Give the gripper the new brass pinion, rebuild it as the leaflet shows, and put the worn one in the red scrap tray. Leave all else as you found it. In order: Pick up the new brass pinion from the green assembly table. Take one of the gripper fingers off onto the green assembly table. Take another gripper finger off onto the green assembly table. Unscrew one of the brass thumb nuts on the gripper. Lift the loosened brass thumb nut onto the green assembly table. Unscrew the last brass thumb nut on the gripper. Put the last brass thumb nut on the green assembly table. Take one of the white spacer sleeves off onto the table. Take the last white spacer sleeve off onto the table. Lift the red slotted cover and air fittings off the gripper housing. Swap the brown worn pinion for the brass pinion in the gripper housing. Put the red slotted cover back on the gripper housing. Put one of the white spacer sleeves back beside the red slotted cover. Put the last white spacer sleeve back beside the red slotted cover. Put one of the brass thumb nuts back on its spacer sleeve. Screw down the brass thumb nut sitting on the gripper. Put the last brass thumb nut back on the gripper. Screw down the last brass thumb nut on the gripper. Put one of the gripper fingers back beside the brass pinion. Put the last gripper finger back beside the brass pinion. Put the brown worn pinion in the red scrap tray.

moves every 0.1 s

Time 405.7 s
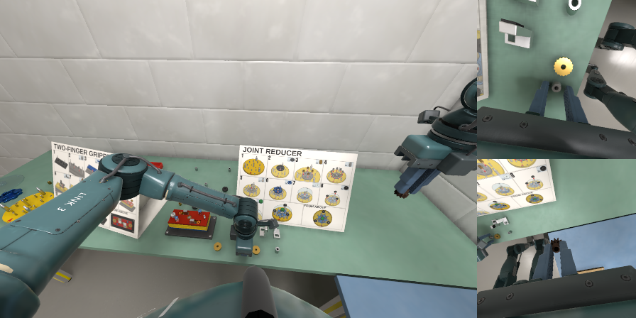C538 R598570311500600500600500491013e635534249 L507646312501600500491500400027e439561314 E505538

L500507500
hold
hold
L500500500500500500473
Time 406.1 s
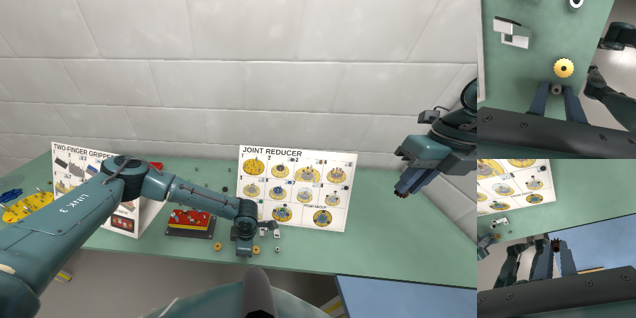C538 R598570311500600500600500491013e635534249 L507648312500600499491499400027e439562314 E505538

hold
hold
hold
hold
hold
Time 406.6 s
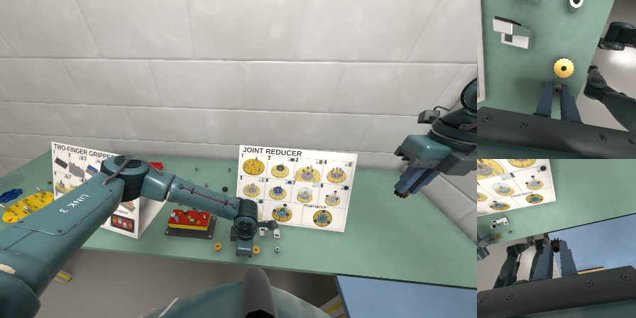C538 R598570311500600500600500491013e635534249 L507648312500600499491499400014e439562314 E505538

L500489500e498492502
L500477500e497484504
L500465501e495477505
L498457501
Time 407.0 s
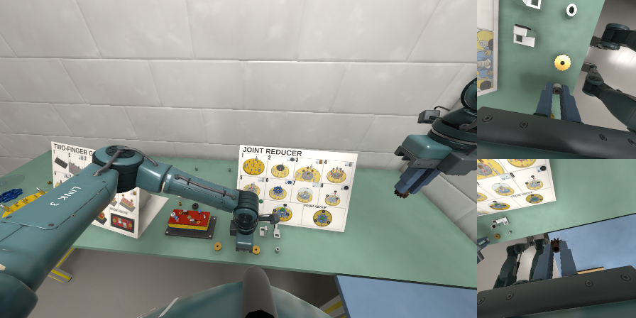C538 R598569311500600500600500491013e634534249 L507637312501600500491500400014e438557315 E505538

L490453505
L481458511
L468473518
L458489524
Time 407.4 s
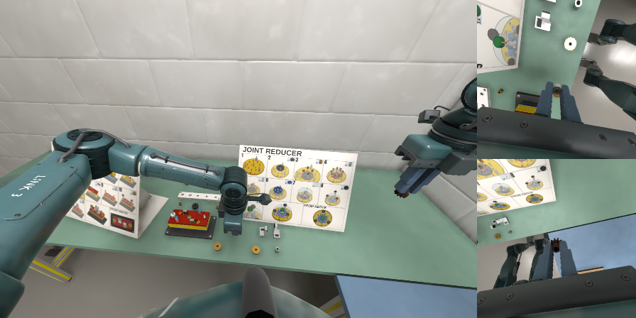C538 R598569311500600500600500491013e634534249 L497622317501600500491500400014e428547315 E505538

L453498527
L453500527e462494486
L456501525e467492486
L461502523
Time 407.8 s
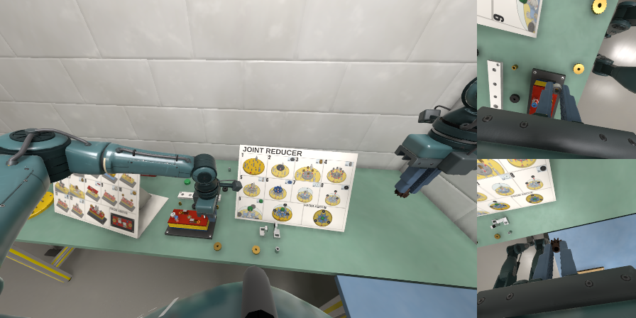C538 R598569311500600500600500491013e634534249 L478622328501600499490499400014e412544309 E505538

L471506517
L480508511
L491506505
L497503502
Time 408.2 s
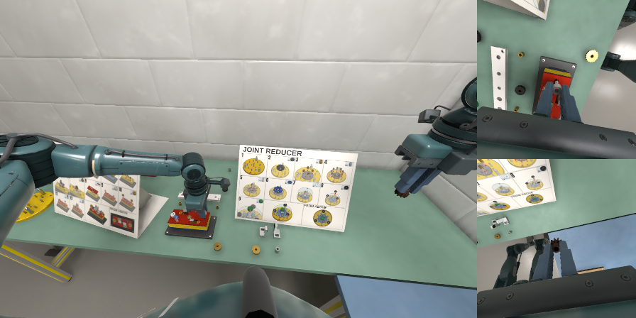C538 R598569311500600500600500491013e635533249 L471624332501600499491499400014e406545306 E505538

hold
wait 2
L500501500
L500502500
L500503499
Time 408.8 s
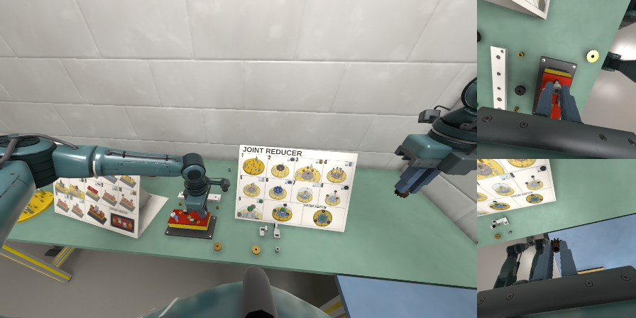C538 R598569311500600500600500491013e634533249 L471625332501600499491500400014e406545306 E505538

L500503499
L500504500
L500505500
L500506500
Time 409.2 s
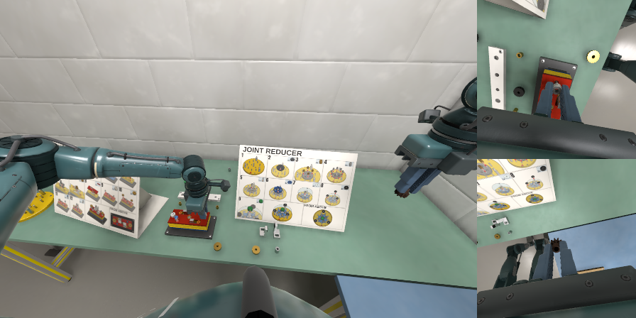C538 R598569311500600500600500491013e634533249 L471627332501600499491499400014e406546306 E505538

L500506500
L500508500
L500506500
L500506500
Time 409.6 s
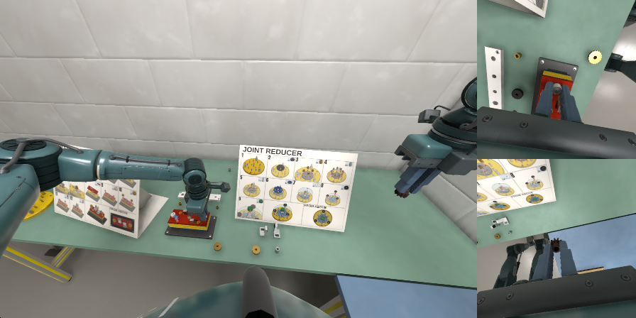C538 R598569311500600500600500491013e635533249 L471629332501600499491499400014e407547306 E505538

L500506500
L500506500
L501506500
hold
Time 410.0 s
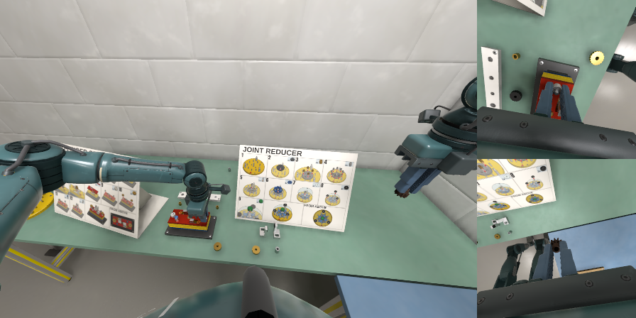C538 R598569311500600500600500491013e635533249 L471632332500600499491499400014e407548307 E505538

hold
hold
L500500500
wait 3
L500500500500500500513
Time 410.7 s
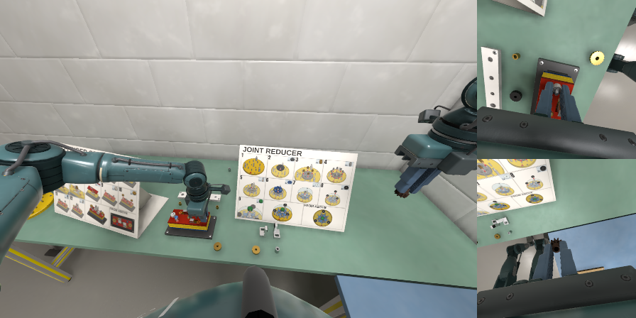C538 R598569311500600500600500491013e635533249 L471632332500600499491499400015e407548307 E505538

hold
hold
hold
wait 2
L500490500
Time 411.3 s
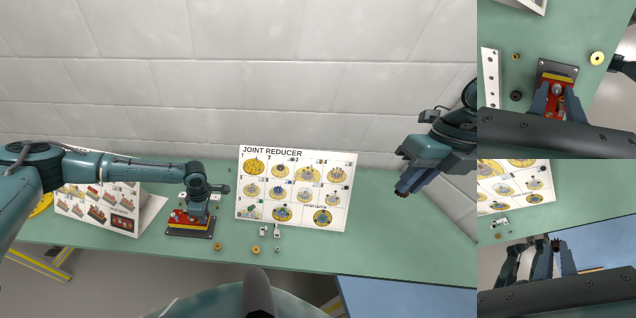C538 R598569311500600500600500491013e634533249 L471632332500600499491499400027e407548307 E505538

L501480499
L504478494500499500500
L508484487499499500510
L516491477
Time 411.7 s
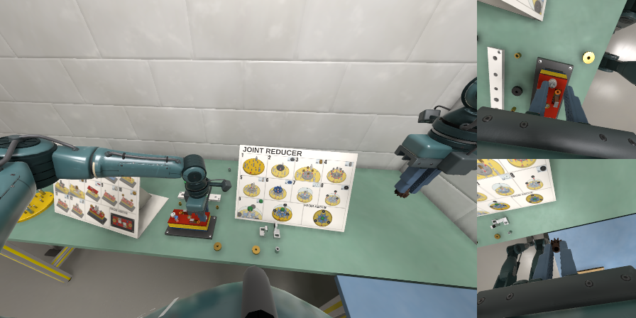C538 R598569311500600500600500491013e635533249 L473624330501600499492499400028e406545306 E505538

L522497468
L524509463
L522520466e520511509
L515531476
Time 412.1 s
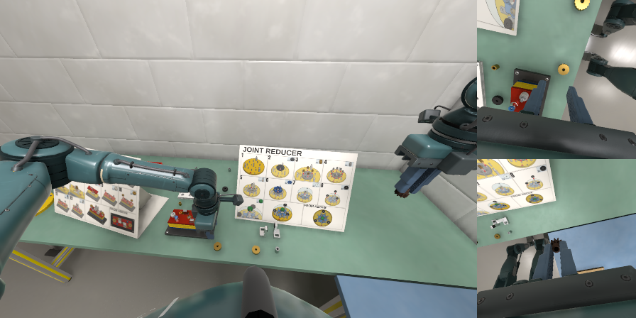C538 R598569311500600500600500491013e634533249 L482627316500600499491499400037e412548309 E505538

L507536489
L502532496
L500523499
L500512500
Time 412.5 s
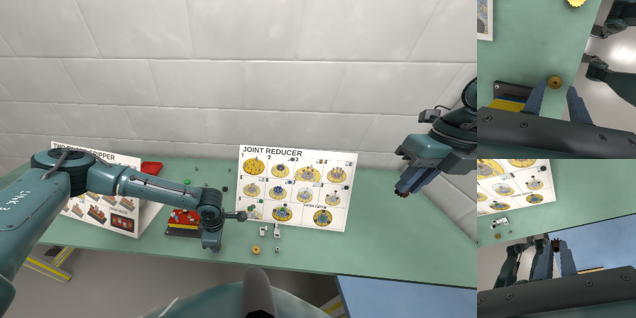C538 R598569311500600500600500491013e635533249 L484640313500600499492499400037e416555310 E505538

hold
hold
hold
L500505501
L499510502501501500500
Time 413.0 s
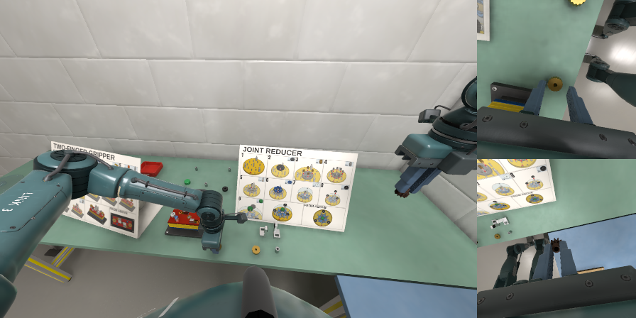C538 R598569311500600500600500491013e635533249 L484641313500600499492499400037e416556310 E505538

L499513501
L500511501
hold
L500502500
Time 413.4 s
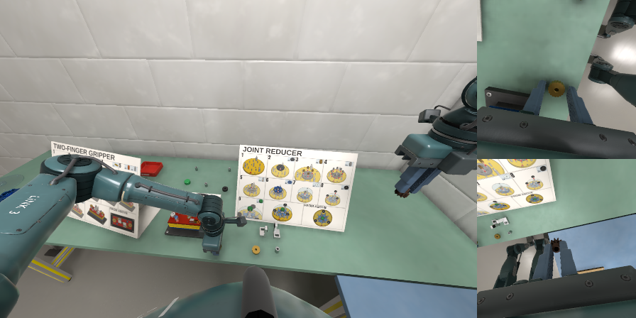C538 R598569311500600500600500491013e634533249 L484646313500600499491499400037e417558310 E505538

hold
L500500500500500500463
hold
hold
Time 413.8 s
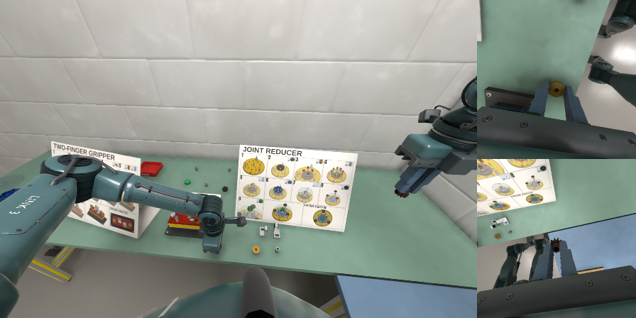C538 R598569311500600500600500491013e634533249 L484646313500600500491500400026e417558310 E505538

hold
hold
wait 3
L500489500
L500478500
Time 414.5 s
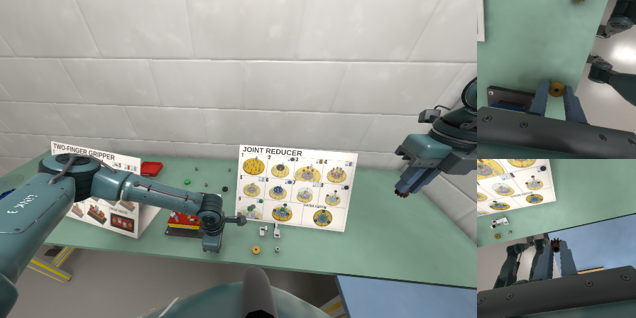C538 R598569311500600500600500491013e635533249 L484643313500600500491500400026e416558310 E505538

L500465500500499500500e494477502
L499457500499497500500
L494452503499487500500
L489456505499475501500
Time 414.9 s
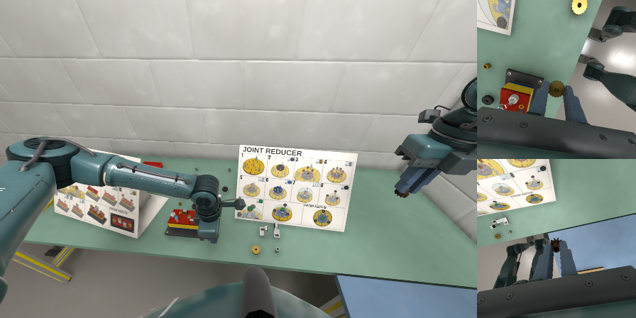C538 R598569311500600500600500491013e634533249 L482625314501600499503499400026e412548309 E505538

L483472509500461501500
L480489511500451501500
L478499512500446500500e480501488
L477500512500446500500e481499488
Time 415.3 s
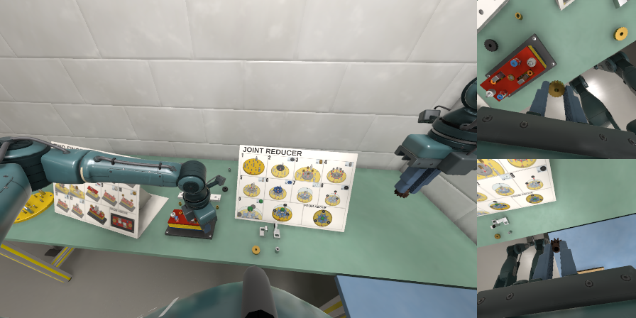C538 R598569311500600500600500491013e635534249 L474620319500600499567499426026e404546305 E505538

L477501511500446500500e483501488
L477501511499445501500e483501488
L476500512500445501500
L477500512500446501500
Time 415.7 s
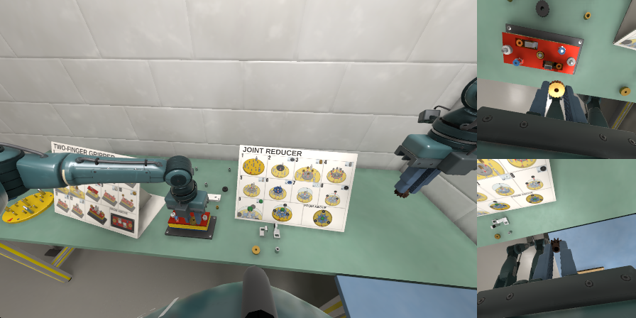C538 R598569311500600500600500491013e634533249 L464620323500600499600500496026e397546300 E505538

L477500512500445500500
L477500512500445500500e487501488
L477500512500445501500e488499489
L477500512500445501500e491498491
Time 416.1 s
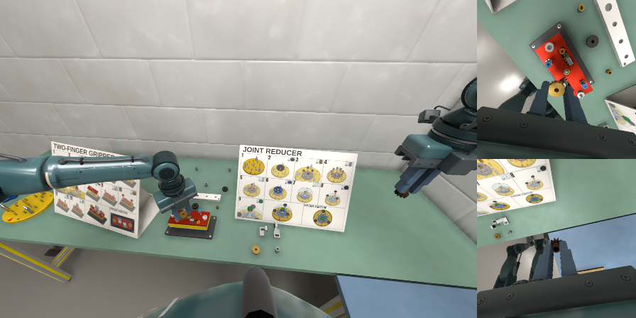C538 R598569311500600500600500491013e635534249 L454620328500600499573501569026e392547295 E505538

L477500512500446501500
L477500512500446500500
L479500511500449500500
L481501510500454501500
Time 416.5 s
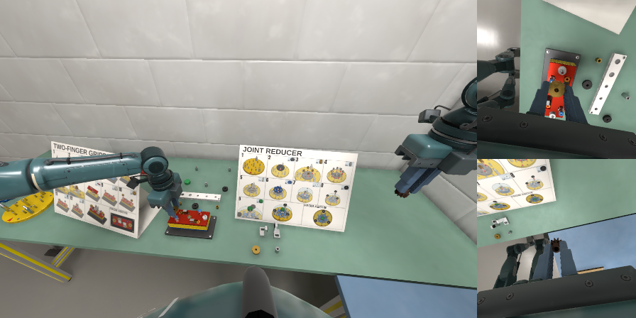C538 R598569311500600500600500491013e635533249 L446620333501600499514501599026e388547291 E505538

L485505507500465501500e497501496
L490508505501476501500e498499498
L495506502501488500500
hold
